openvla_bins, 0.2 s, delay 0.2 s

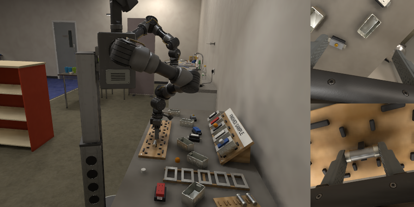R 12 202 1337, -3 96 29, -13 28 -95, 53. L 144 -190 1682, -2 96 29, -21 -29 94, 110. Base. Camera 619, 2 -96 -29

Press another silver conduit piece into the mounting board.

128 128 128 128 128 128 162 128 128 128 128 128 128 255 128 128 128
